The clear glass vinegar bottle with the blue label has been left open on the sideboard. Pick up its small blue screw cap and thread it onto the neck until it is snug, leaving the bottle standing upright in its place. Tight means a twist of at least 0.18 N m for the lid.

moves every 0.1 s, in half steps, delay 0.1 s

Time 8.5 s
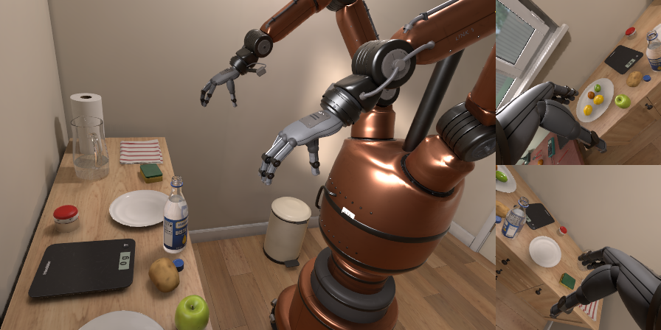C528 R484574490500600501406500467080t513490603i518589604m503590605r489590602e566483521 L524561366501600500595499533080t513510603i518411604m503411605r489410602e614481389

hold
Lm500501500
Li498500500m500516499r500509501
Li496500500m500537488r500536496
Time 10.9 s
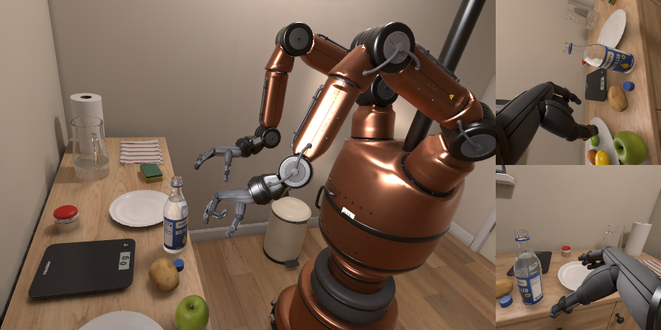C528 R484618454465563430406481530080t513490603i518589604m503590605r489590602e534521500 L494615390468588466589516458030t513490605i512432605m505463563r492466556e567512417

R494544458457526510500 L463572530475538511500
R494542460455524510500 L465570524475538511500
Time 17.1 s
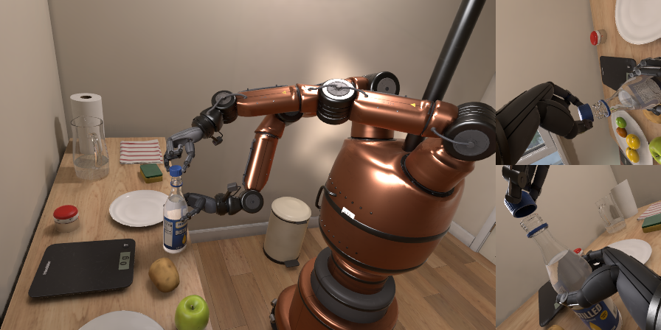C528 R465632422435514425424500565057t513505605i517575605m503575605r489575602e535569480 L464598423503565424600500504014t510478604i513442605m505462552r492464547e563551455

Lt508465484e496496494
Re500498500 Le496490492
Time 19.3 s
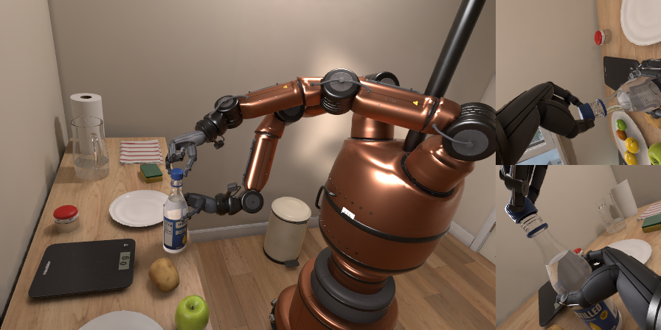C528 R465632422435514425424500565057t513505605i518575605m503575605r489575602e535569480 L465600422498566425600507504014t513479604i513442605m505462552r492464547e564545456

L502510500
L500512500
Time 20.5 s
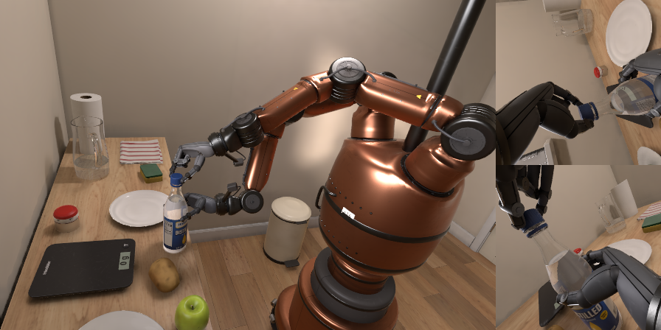C528 R465632422435514425424500565057t513505605i518575605m503575605r489575602e535569480 L466604422457566438585506448014t512479604i513442605m505462552r492464547e568538463

L504500496502548502500
L502500496502550502500e482504463
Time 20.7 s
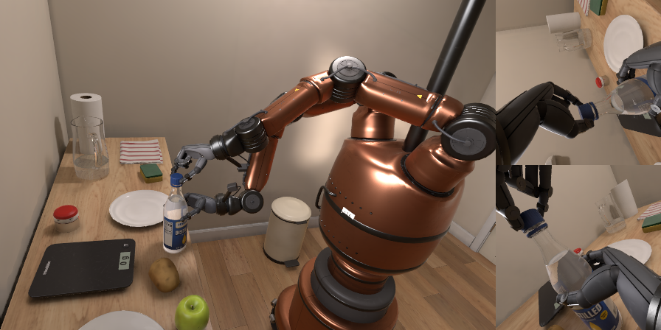C528 R465632422435514425424500565057t513505605i518575605m503575605r489575602e535569480 L466604421447566447574506433014t513479604i513442605m505462552r492464547e567537461

L502500494500552500500
L502500494500552500500
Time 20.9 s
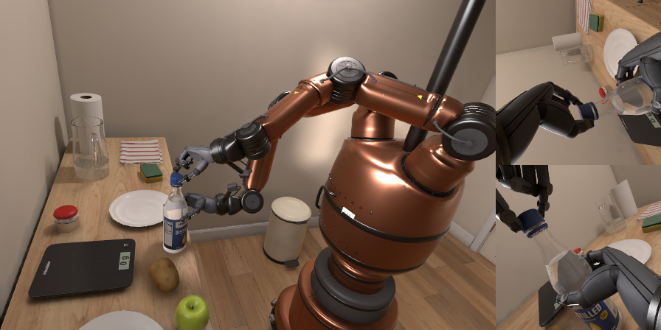C528 R465632422435514425424500565057t513505605i518575605m503575605r489575602e535569480 L466604421438566458560506420014t513479604i513442605m505462552r492464547e565537457

L502498494502550500500
L500498494502550500500e479518435
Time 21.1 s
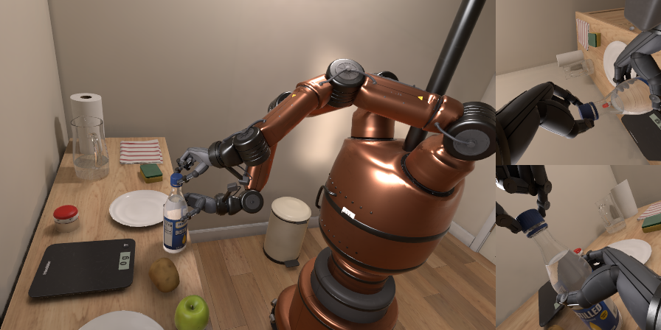C528 R465632422435514425424500565057t513505605i518575605m503575605r489575602e535569480 L466604421430566474539506408014t513479604i513442605m505462552r492464547e561538448

L498498494502550502500
L500498494502550502500
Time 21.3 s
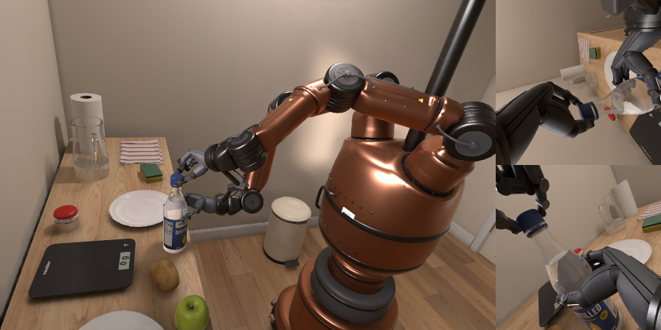C528 R465632422435514425424500565057t513505605i518575605m503575605r489575602e535569480 L466604421427566484526506404014t513479604i513442605m505462552r492464547e560540444

L500498494500550500500
Rt502541489i499475497m501486498r501493500 L498498494500550500500
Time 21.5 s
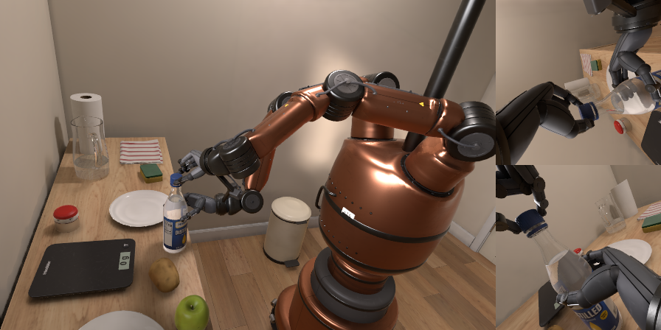C528 R465632422435514425424500565057t513505605i518575605m503575605r489575602e535569480 L466604421425566499507506400014t513479604i513442605m505462552r492464547e558543436

L500498494502548500500
L500498494502538500500
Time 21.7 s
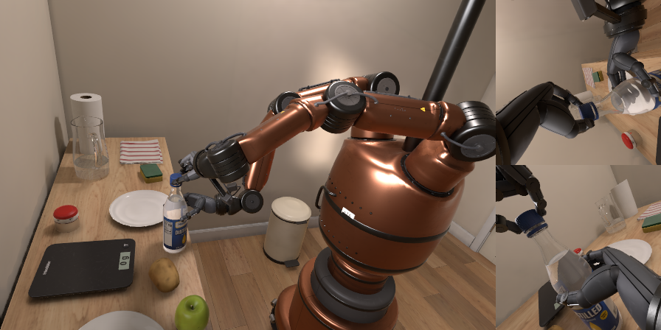C528 R465632422435514425424500565057t513505605i518575605m504575605r490575602e535569480 L466604420427567516484506401014t513479604i513442605m505462552r492464547e557550421

L500498498502528502500
L502498500502516502500
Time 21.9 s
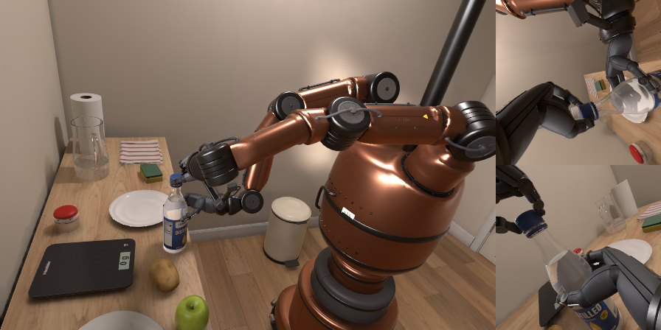C528 R465632421435514425424500565057t513505605i518575605m504575605r490575602e535569480 L466604420429567522476506403014t513479604i513442605m505462552r492464547e558553415

hold
hold
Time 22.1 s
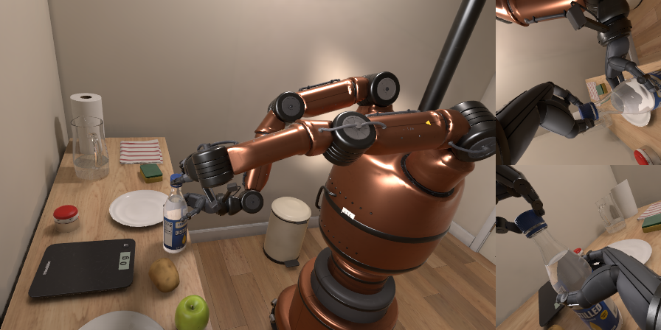C528 R465632421435514425424500565057t513505604i518575605m504575605r490575602e535569480 L466604420430566526471506404014t513479604i513442605m505462552r492464547e560559406

hold
L502498502
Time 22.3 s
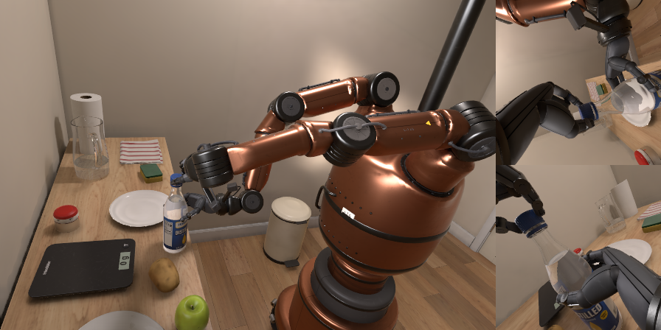C528 R465632422435514425424500565057t513505604i518575605m504575605r490575602e535569480 L466604420430566526471506404014t513479604i513442605m505462552r492464547e560559406

Lt504477492i503523491
Lt501496499i500504499
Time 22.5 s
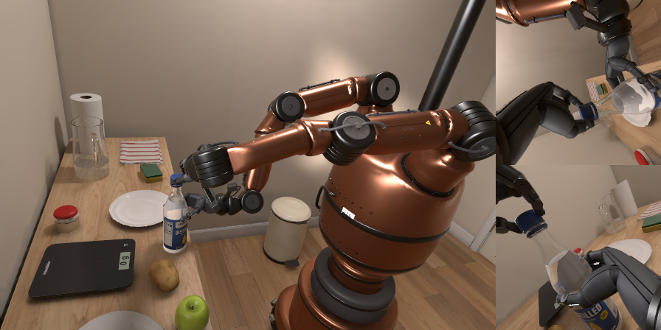C528 R465632422435514425424500566057t513505604i518575605m504575605r490575602e535569480 L466604420429566526471506404014t513479604i513442605m505462552r492464547e559558407

Lt500502500i500498500
Lt500503500i500496500
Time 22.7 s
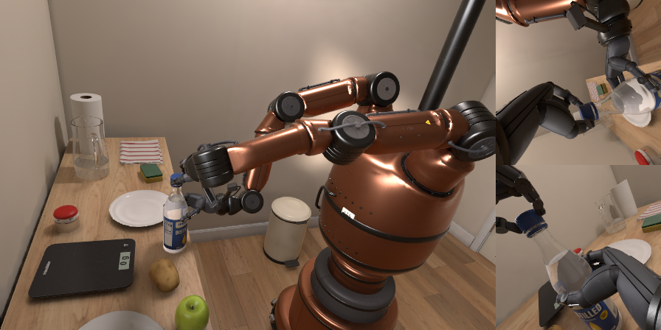C528 R465632422435514425424500565057t513505604i518575605m504575605r490575602e535569480 L466604420429566526471506404016t513480604i513441605m505462552r492464547e559558407

Lt500509500i500493500m500500502r500501501
L500498500t500509500i500492500m500501505r500501504
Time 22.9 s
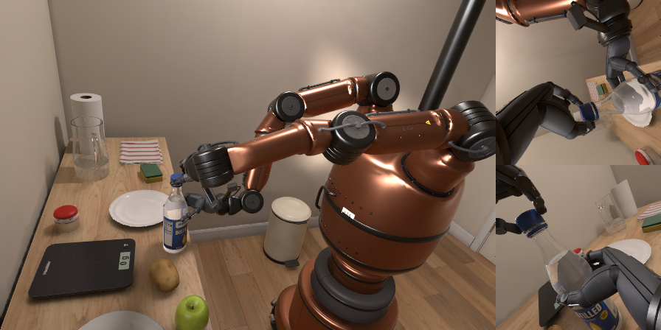C528 R465632422435514425424500565057t513505604i518575605m504575605r490575602e535569480 L466604420429566526471507404019t513482604i513439605m505462552r492464547e559558407

Lt500505500i500497500m500502506r500502505
Lt500501500m500501506r500502505
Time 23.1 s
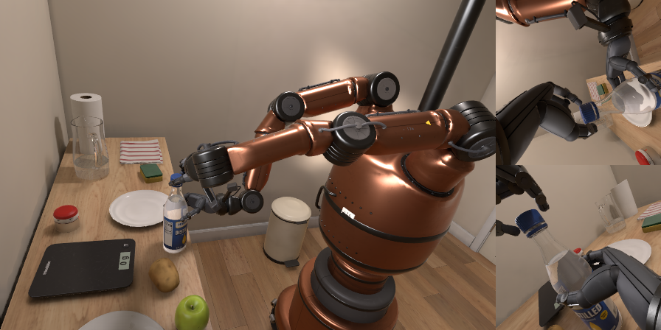C528 R465632422435514425424500565057t513505604i518575605m504575605r490575602e535569480 L466604420429566526471507404028t513489604i513433605m505463557r492466550e559559407

L502500502498500502500t500498500i499501500m500500505r500501505
L502498506492500506500
